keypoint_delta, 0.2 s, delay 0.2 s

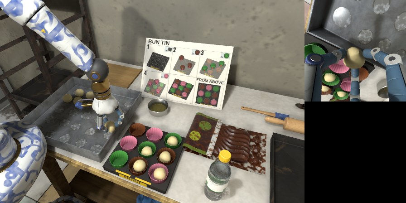R -185 606 584, 0 100 1, 37 -1 93, 36, tips 0 -27 146, 22 13 146, -22 13 146. Base. Camera 706, -2 64 77, 100 3 0

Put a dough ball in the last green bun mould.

R533506411502500503499501495t500501500i499499500m501499499 B500500500
